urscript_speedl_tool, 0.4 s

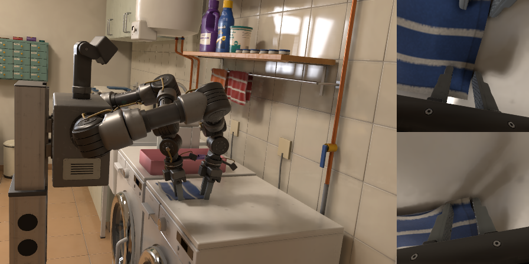R 68 510 1444, -15 99 1, 35 6 -94, 32. L -31 509 1408, 20 97 14, 35 6 -94, 32. Base. Camera 1375, 2 18 98, 100 -8 0

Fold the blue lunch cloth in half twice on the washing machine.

speedl(in_tool([0.000, -0.011, 0.001, 0.05, -0.01, -0.01]), a=5) # right
rq_move(208) # right
speedl(in_tool([-0.001, -0.010, 0.001, 0.04, -0.01, 0.01]), a=5) # left
rq_move(203) # left
set_base([0.000, 0.000, 0.000])
